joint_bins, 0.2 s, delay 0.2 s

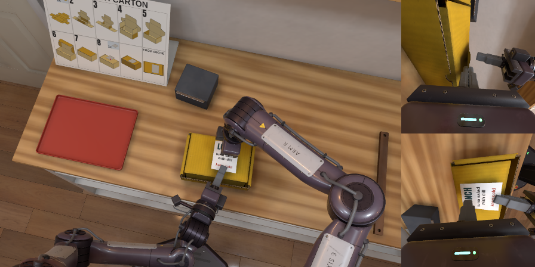R joints 94 21 -108 82 -68 7 59, 535 -62 1004, 3 10 -99, -100 -5 -3, 0. L joints 13 13 -84 95 68 -22 -78, 457 -65 981, 96 -20 -19, 19 -4 98, 0. Torso joints 850. Base. Camera 217 -52 2023, 31 7 -95, 22 -98 0

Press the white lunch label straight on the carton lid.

123 126 126 124 132 126 126 1 128 128 129 128 127 127 129 1 128 128 128 128
